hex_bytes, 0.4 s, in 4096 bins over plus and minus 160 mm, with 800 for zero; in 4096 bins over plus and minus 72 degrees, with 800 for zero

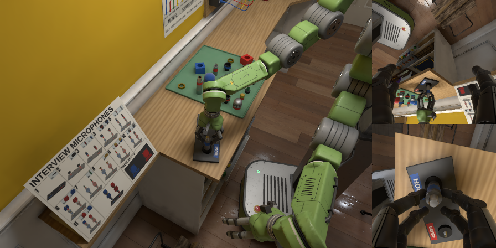R 98 869 672, 0 100 0, -95 0 30, 23, tips 19 -19 147, 18 20 147, -18 19 147, -18 -17 147. L 193 765 295, -18 87 47, -94 0 -35, 126, tips 18 74 147, 18 -74 147, -18 -74 147, -18 74 147. Base. Camera 946, 0 76 65, 100 0 0

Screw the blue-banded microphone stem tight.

800800800800800800D1C7FA7D180480081F7F78007B8800800857801800800800800800800000800800800800800800800800800800800800800800800
